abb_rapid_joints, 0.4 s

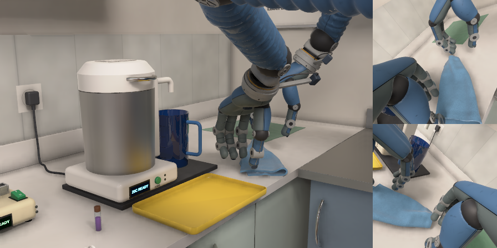R joints 131 11 -23 93 79 -36 -113, 735 -461 78, 0 0 -100, 90 43 0, 48, tips 26 38 198, 37 112 200, 8 112 200, -22 113 193. L joints 101 -2 66 82 -117 -47 73, 702 -241 50, 5 -3 -100, -86 50 -6, 51, tips 27 -37 198, 37 -113 200, 7 -114 200, -22 -115 194. Torso joints 306. Camera 144 712 371, 61 -76 -21, -78 -63 -1
T_ROB_R: MoveAbsJ [131.2,10.6,-22.6,93.5,79.4,-36.4,-113.3], vmax, fine, tool0;
T_ROB_R: g_MoveTo 48.2;
T_ROB_R: Set_thumb [26.3,37.8,198.0];
T_ROB_R: Set_index [36.5,111.8,199.8];
T_ROB_R: Set_middle [7.5,111.9,200.0];
T_ROB_R: Set_ring [-22.0,113.3,193.4];
T_ROB_L: MoveAbsJ [100.9,-2.3,66.2,81.8,-117.0,-47.0,72.6], vmax, fine, tool0;
T_ROB_L: g_MoveTo 51.2;
T_ROB_L: Set_thumb [26.6,-36.6,198.3];
T_ROB_L: Set_index [36.8,-113.1,200.1];
T_ROB_L: Set_middle [7.2,-114.2,199.7];
T_ROB_L: Set_ring [-21.9,-114.7,193.9];
Set_torso [306.0];

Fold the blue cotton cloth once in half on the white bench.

T_ROB_R: MoveAbsJ [132.1,11.6,-21.0,94.1,77.0,-39.1,-117.0], vmax, fine, tool0;
T_ROB_R: g_MoveTo 37.5;
T_ROB_R: Set_thumb [26.2,41.9,198.0];
T_ROB_R: Set_index [36.6,106.8,199.8];
T_ROB_R: Set_middle [7.1,106.0,199.5];
T_ROB_R: Set_ring [-22.0,107.1,193.4];
T_ROB_L: MoveAbsJ [103.3,-6.2,66.6,83.3,-118.6,-55.4,85.0], vmax, fine, tool0;
T_ROB_L: g_MoveTo 40.4;
T_ROB_L: Set_thumb [26.7,-44.1,196.7];
T_ROB_L: Set_index [36.8,-105.2,199.5];
T_ROB_L: Set_middle [7.2,-109.1,199.7];
T_ROB_L: Set_ring [-21.9,-107.1,193.9];
